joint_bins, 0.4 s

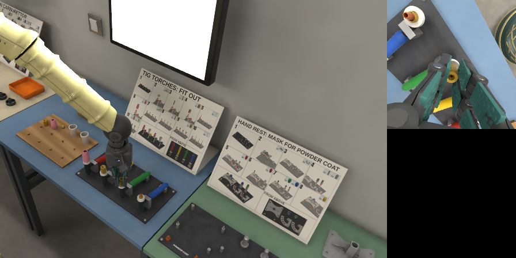R joints 152 -8 -33 123 35 -41 87, 564 -428 120, 2 0 -100, -63 78 -1, 13. Torso joints 553. Base. Camera 21 -1010 1026, 66 39 -64, 57 -81 10

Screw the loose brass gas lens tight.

123 122 122 128 139 123 119 63 128 128 128 128
